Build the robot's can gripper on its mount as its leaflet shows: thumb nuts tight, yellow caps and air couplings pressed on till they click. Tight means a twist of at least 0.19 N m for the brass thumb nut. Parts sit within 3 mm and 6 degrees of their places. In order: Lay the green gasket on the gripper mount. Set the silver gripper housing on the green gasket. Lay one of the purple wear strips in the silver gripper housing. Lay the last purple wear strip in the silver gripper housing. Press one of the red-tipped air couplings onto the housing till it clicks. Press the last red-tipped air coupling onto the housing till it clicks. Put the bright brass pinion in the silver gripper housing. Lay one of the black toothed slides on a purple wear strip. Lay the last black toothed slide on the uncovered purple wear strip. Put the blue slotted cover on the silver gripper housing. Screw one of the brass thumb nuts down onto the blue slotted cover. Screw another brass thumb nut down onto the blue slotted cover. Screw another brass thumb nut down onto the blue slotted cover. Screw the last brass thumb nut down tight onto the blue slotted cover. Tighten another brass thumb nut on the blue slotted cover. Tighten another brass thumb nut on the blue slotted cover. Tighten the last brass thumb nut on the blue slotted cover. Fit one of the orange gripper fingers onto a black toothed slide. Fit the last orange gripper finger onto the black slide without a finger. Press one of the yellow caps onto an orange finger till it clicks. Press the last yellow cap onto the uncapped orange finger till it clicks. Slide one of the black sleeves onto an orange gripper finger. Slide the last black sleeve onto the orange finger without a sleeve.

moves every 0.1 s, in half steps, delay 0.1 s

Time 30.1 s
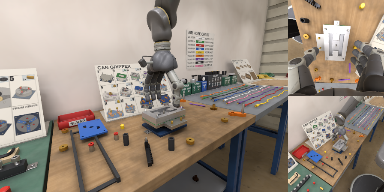C512 R518528372500600501447499585108t500433676i530564678m500564678r470564678e553381324

Rt500482502i500545489m500520501r500544489
Rt500479499i500544483m500519499r500544483
Ri500530485m500513499r500531485
Ri500514490m500506499r500515490
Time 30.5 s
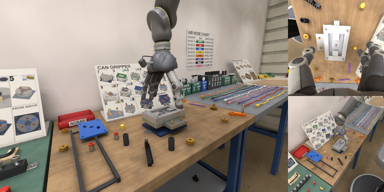C512 R518528372500600501447499585145t500417678i530607670m500584679r470606670e553381324

Rt500496499i500509493r500508494
Ri500506495r500506495
R503500503500498500500t500504500m500496500
R514502513500488500500t500513500m500488500
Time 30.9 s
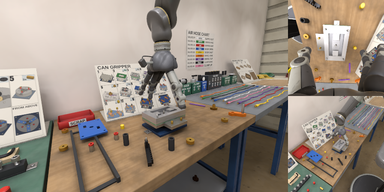C512 R518528372500600501447499585152t500408676i530623658m500590678r470623659e553381324

R530504529500476500500m500488500
R553512553498456501500t500510499m500489499
R573518573498440501500t500507500m500489500
R585522585499432503500t500507500m500489500
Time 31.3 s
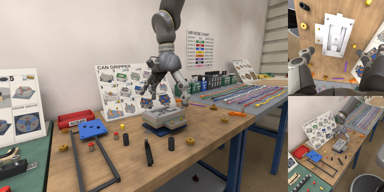C512 R524530379500600501431499572133t500421676i530624657m500577678r470625657e557383329

R590520592499426503500t500506500m500488500
R594516592501426502500t500507500m500489500
R596514591502426504500t500507500m500488500
R596514591502424504500t500508500m500488500
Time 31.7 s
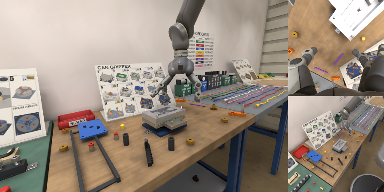C512 R544534399499600499403499526111t500428676i530624657m500562678r470625657e574390342

R594518592501426502500t500509500m500488500
R589526590501428502500t500509499m500488495
R584536584502430504500t500509500m500488490
R574542570502440504500t500509500m500487483
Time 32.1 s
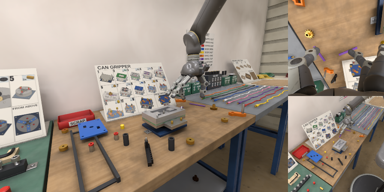C512 R564538419497600497405496469087t500437676i530624657m500547677r470625657e591403353

R559544557503452501500t500510500m500489487
R538534538503468501500t500510499m500490492
R522522521503482501500t500511493m500490498
R511510510t500512488m500494499
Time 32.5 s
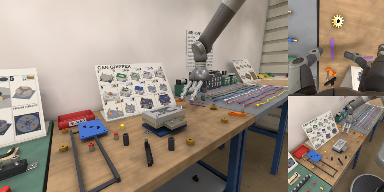C512 R577547432496600496423494436061t500448676i530624657m500532661r470625657e601417359

R502502504502498499500t500512484m500495500
Rt500512488m500495500
Rt500509493
Rt500507498
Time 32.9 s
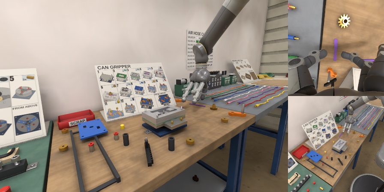C512 R579548434496600497426495433037t500464660i530624657m500524660r470625657e602419360

Rt500506500
R500502500t500505500
R499510498t500503500m500499500
R499518498t500504498i500497503m500494497r500496503
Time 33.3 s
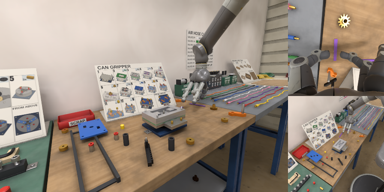C512 R579548434496600497425495434027t500471658i530624657m500522660r470625657e601419360

R497524499t500501500i500501500m500499500r500499500
R498528501t500504499i500497502m500495498r500498502
R500524500t500502501i500501499m500503502r500503498
R502518499i500502498m500503501
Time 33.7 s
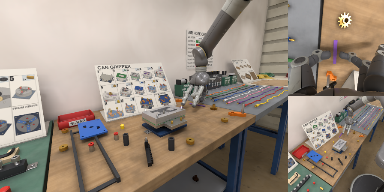C512 R578553433496600497425495434021t500474657i530624658m500518659r470623658e601422361

R502512499
R499510498
R499506498
R500504500
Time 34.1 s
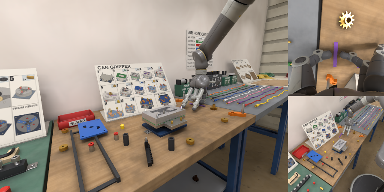C512 R578557433496600497425495434022t500476658i530623659m500521660r470625657e601424362

R500504500
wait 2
Rt500505500i500502498m500495500
hold
Rm500495500
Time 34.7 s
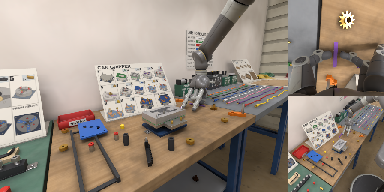C512 R578557433496600497425496434020t500477657i530623659m500520660r470625657e601424362

Rt500503501m500495500
Rt500503501m500495500
Rm500495500
Rt500504500m500495500
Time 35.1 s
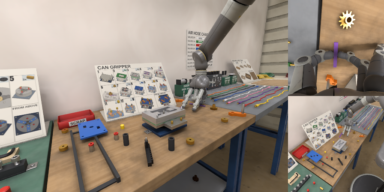C512 R578557433496600497425495434009t500482658i530622660m500514660r470625657e601424362

R499502498t500504500m500495500
Rt500499500m500499499
Rt500501498i500501499m500496497r500497502
Rt500502498i500496503m500495496r500493506
Rt500503499i500494505m500495498r500493506
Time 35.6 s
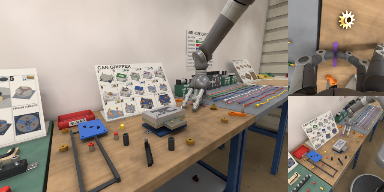C512 R578557433496600497425495434005t500483658i530622660m500511660r470624658e601424362

Ri500494505r500492506
Ri500496503r500492506
Rr500492506
R500494500i500497502r500492505
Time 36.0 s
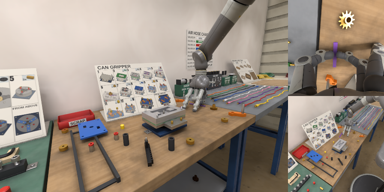C512 R578557433496600497425495434005t500482658i530614666m500511660r470614665e601424362

R501482502
R497466497500504500500i500498502r500494503
R481452482499514503500i500497502r500494503
R461446465497530503500i500498501r500494503
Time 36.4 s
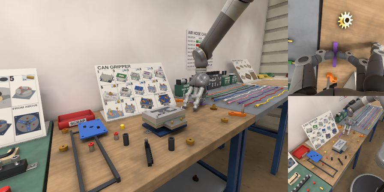C512 R578553433496600497425495435005t500483658i530611668m500510660r470606670e601422361

R442442447495546504500i500500499
R428446433492556506500
R420452426491564504500
R416462421489568505500
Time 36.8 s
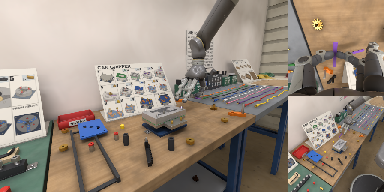C512 R566541422491600496408490462005t500483658i530605672m500510660r470601673e597407355

R417472418488568503500
R418480416486568504500
R415484415486568504500
R413486414486568502500
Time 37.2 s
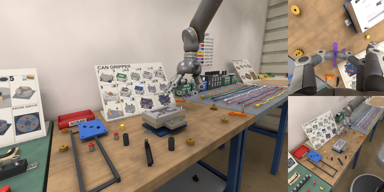C512 R548535404486599494402487514005t500483658i530605672m500510660r470601673e587395347

R412486416484568503500
R413490424484566503500
R412494431486564502500
R416500442486554502500
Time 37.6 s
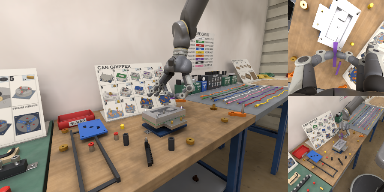C512 R526532383481598492427491567005t500483658i530605672m500510660r470601673e572386338

R428506459488538503500
R452510479492524501500
R475514493496512502500
R490514498499504503500
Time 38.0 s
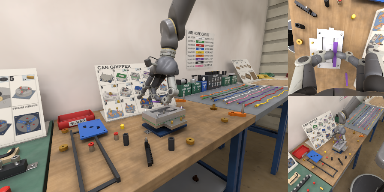C512 R513533376478597491446496584005t500483658i530605672m500510660r470601673e565387337

R499508498
hold
R500500500
hold
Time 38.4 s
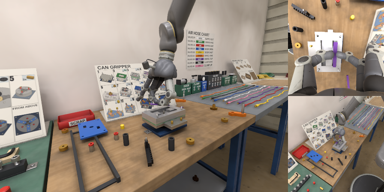C512 R512535375477597491448496585005t500483658i530605672m500510660r470601673e565388338

hold
R497502497
R495504493
R497508497
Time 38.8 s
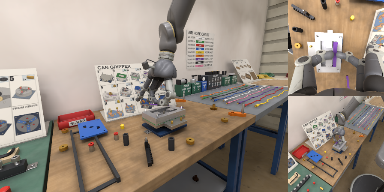C512 R511535375477597491448496585005t500483658i530605672m500510660r470601673e565388338

R500510500
R501510502
R500510500
R499512503
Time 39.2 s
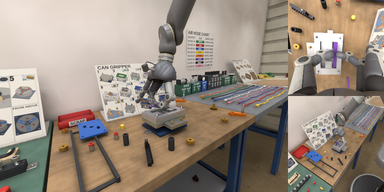C512 R511537375477597491448496585005t500483658i530605672m500510660r470601673e564389339

R499512503
R500510504
R502510504
R503508503
